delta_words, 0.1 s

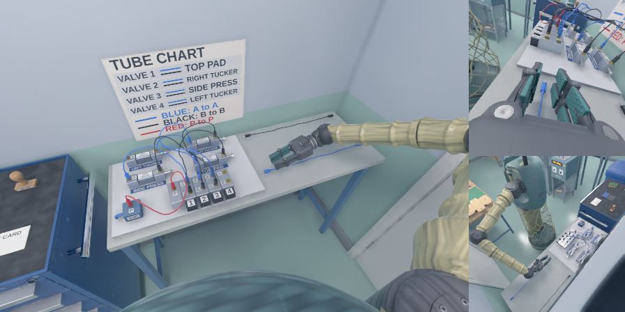R 174 698 622, -88 37 -31, -34 -1 94, 28. Base. Head -18 47. Camera 763, 0 73 68, 100 0 0

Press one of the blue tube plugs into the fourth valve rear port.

R left 14 down 20 near 1 tipaway 0 B500500500
